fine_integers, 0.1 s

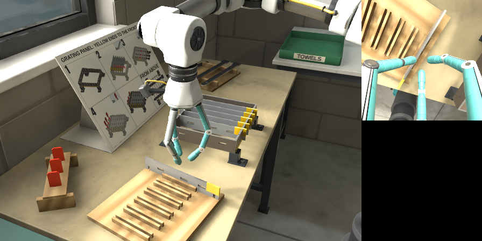R 455 66 88, 0 -1 -100, -12 -99 1, 24, tips 0 -18 199, 16 9 200, -15 9 199. Base. Camera 160 676 569, 39 -78 -49, -90 -45 0
45547,6608,8767,31264,-1892,-44,2376,0,-1849,19947,1624,943,19982,-1532,862,19925,0,0,0

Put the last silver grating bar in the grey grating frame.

45619,7120,8452,31313,-1882,5,2348,0,-1854,19944,1629,958,19977,-1534,840,19941,0,5,1
